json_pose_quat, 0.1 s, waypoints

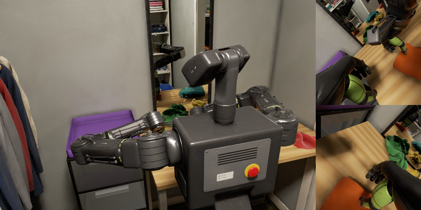R 504 -39 863, -9 -1 -100, 98 20 -9, 48, tips 15 15 124, 21 78 125, 4 79 125, -13 78 122, -28 81 109. L 425 111 952, 13 -4 -99, -96 25 -14, 40, tips 15 -20 124, 21 -74 125, 4 -74 125, -13 -74 122, -28 -77 109. Base. Camera -564 313 1580, 90 -18 -40, -22 -97 -6
{"right": {"position": [0.504, -0.039, 0.863], "rotation": [0.029, -0.633, -0.773, 0.033], "gripper": 0.048, "thumb": [0.015, 0.015, 0.124], "index": [0.021, 0.078, 0.125], "middle": [0.004, 0.079, 0.125], "ring": [-0.013, 0.078, 0.122], "little": [-0.028, 0.081, 0.109]}, "left": {"position": [0.425, 0.111, 0.952], "rotation": [0.042, -0.609, 0.790, -0.056], "gripper": 0.040, "thumb": [0.015, -0.020, 0.124], "index": [0.021, -0.074, 0.125], "middle": [0.004, -0.074, 0.125], "ring": [-0.013, -0.074, 0.122], "little": [-0.028, -0.077, 0.109]}, "base": [0.000, 0.000, 0.000]}

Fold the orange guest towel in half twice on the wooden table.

{"right": {"position": [0.506, -0.040, 0.871], "rotation": [0.018, -0.613, -0.789, 0.022], "gripper": 0.042, "thumb": [0.016, 0.022, 0.124], "index": [0.021, 0.076, 0.125], "middle": [0.004, 0.077, 0.125], "ring": [-0.013, 0.076, 0.122], "little": [-0.028, 0.079, 0.109]}, "left": {"position": [0.426, 0.111, 0.951], "rotation": [0.043, -0.605, 0.793, -0.056], "index": [0.021, -0.075, 0.125], "middle": [0.004, -0.075, 0.125]}}
